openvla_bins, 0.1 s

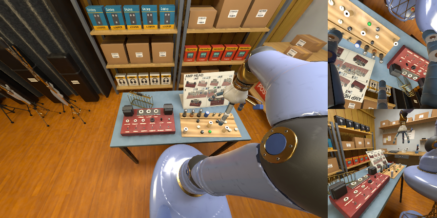R 289 3 529, 0 60 80, -100 6 -4, 142, tips 0 -82 147, 71 41 147, -71 41 147. Base. Head -4 53. Camera 790, 0 -60 -80

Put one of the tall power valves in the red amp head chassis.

128 128 128 128 128 128 255 128 128 128 128 128 128 128 128 128 138 141 128 128 128
